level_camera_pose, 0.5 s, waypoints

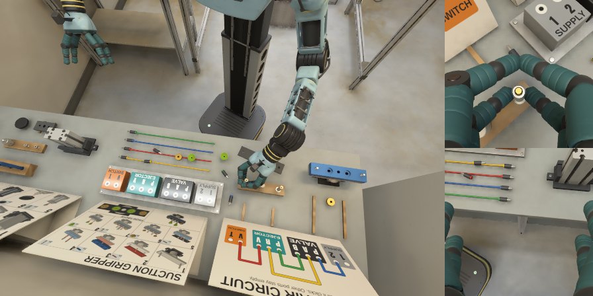R -472 517 510, -3 74 -67, -100 0 5, 112, tips 19 -66 131, 19 66 131, -19 66 131, -19 -66 131. L 51 690 124, -54 71 -45, -64 0 77, 0, tips 19 6 129, 19 -6 128, -19 -12 131, -19 13 131. Base. Camera 803, -4 94 34, 100 4 0
R382629377497574433400500505112t500500500i500500500m500500500r500500500 L513672281446571455436500577000t500500500i500500500m500500500r500500500 B500500500

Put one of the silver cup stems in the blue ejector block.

R382629378 L513656281446571455436500577000t500498499i500502499m500510496r500490496
